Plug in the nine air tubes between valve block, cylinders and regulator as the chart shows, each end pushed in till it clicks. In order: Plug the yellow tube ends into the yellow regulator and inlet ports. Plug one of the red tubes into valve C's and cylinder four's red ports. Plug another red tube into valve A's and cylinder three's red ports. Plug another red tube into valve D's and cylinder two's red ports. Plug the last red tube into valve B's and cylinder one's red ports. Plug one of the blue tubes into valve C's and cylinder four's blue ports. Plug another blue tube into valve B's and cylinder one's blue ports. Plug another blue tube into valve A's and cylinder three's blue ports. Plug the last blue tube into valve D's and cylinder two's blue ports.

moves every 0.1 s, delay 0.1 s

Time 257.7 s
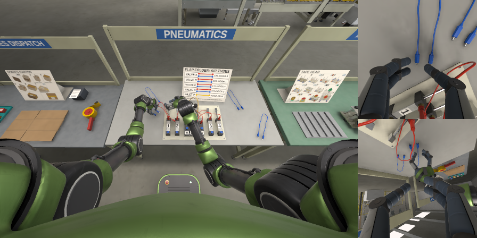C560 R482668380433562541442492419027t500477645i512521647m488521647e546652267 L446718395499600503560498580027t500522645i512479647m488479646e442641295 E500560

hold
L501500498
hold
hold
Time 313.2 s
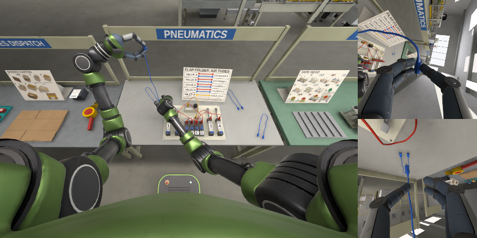C560 R464678392447567552430500429026t500478646i512521646m488521647e532645280 L460577388583531547527405515008t500513644i512488646m488488646e428636300 E500560

hold
hold
hold
hold
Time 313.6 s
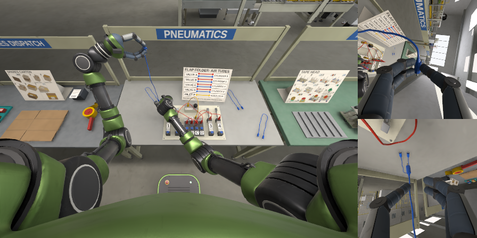C560 R464678392447567552430500429026t500478646i512521646m488521647e532645280 L460577388583531547527405515008t500513644i512488646m488488646e428636300 E500560

hold
hold
Lt500487495i500514494m500513494
hold
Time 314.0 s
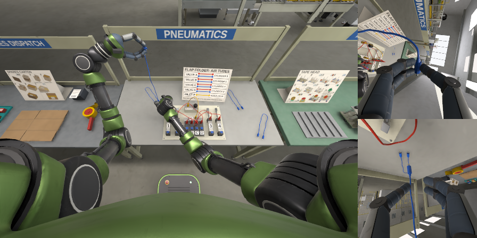C560 R464678392447567552430500429026t500478646i512521646m488521647e532645280 L460577388583531547527405515008t500513644i512488646m488488646e428636300 E500560

hold
hold
hold
hold
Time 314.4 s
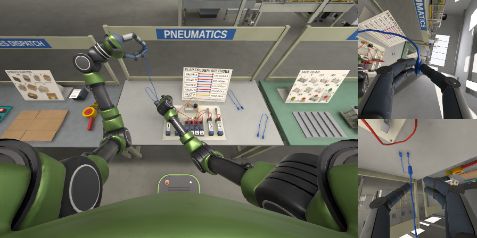C560 R464678392447567552430500429026t500478646i512521646m488521647e532645280 L460577388583531547527405515008t500513645i512489646m488489646e428636300 E500560

hold
hold
hold
hold
